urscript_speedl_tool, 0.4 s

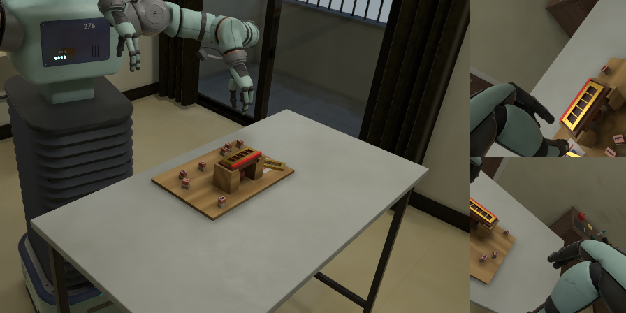R -228 397 1121, 0 100 0, 57 0 -82, 81, tips 13 -10 103, 18 89 104, 3 89 105. L 58 518 1159, -1 100 1, -61 -1 79, 15, tips 13 -20 105, 13 -58 105, 5 -36 62. Camera 1489, 4 50 87, 100 -9 0

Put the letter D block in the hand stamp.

speedl(in_tool([0.000, 0.000, 0.000, 0.00, 0.00, 0.00]), a=5) # right
rq_move(0) # right
set_thumb([0.000, 0.000, 0.000]) # right
set_index([0.000, 0.000, 0.000]) # right
set_middle([0.000, 0.000, 0.000]) # right
speedl(in_tool([0.155, -0.157, 0.109, -0.01, -0.02, -0.07]), a=5) # left
rq_move(237) # left
set_thumb([0.000, -0.009, 0.000]) # left
set_index([0.000, 0.002, 0.000]) # left
set_middle([0.001, -0.002, 0.000]) # left
